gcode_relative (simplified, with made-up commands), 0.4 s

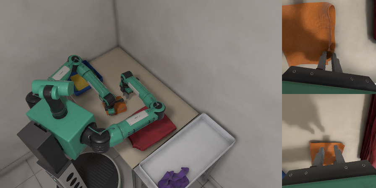R 577 -52 91, -11 4 -99, -31 -95 0, 30. L 423 -21 14, 6 6 -100, -72 -69 -8, 16. Base. Camera -300 -748 1543, 52 33 -79, 53 -85 0

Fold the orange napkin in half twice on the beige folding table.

T2 G91 G1 X1.5 Y2.5 Z1.1 A-1.9 B1.2 C0.6 S9.5
